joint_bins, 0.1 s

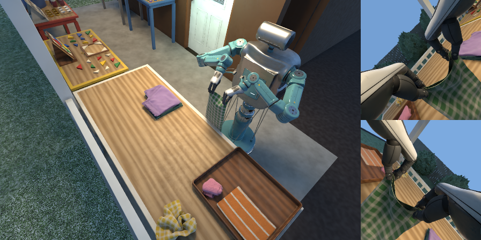R joints 75 28 -56 123 38 -97 57, 495 -66 1112, 22 6 -97, 94 26 23, 0, tips 15 36 126, 22 50 125, 3 49 127. L joints 85 31 -67 122 43 -91 65, 496 58 1111, 22 -6 -97, -94 26 -23, 0, tips 16 -40 125, 20 -53 126, 4 -49 126. Torso joints 329. Base. Camera 1276 557 1970, -41 -49 -77, -80 60 4

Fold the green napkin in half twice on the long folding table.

128 127 127 119 127 135 123 0 128 128 128 128 128 128 128 128 128 128 127 127 120 127 134 123 1 128 128 128 128 128 128 128 128 128 128 128 128 128
